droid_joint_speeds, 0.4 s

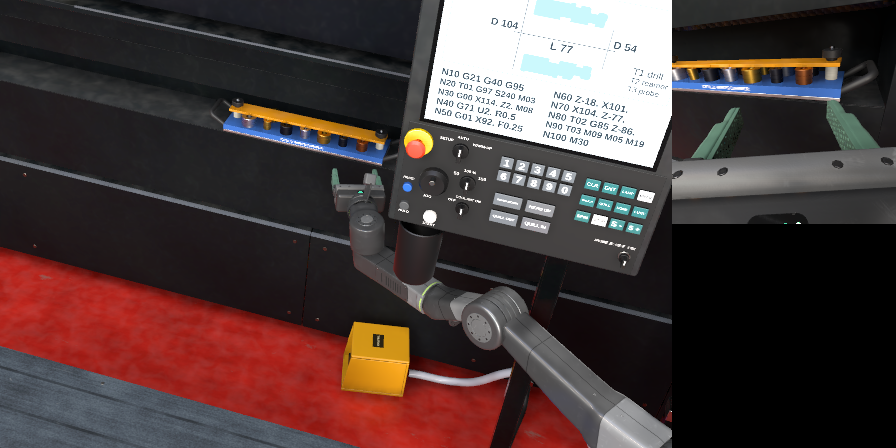R joints 0 91 3 -96 36 -83, 1035 -115 634, 82 -58 0, -58 -82 0, 86. Torso joints 23. Base. Camera -202 1168 1806, 57 -57 -60, -65 -75 9

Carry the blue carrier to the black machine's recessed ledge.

done
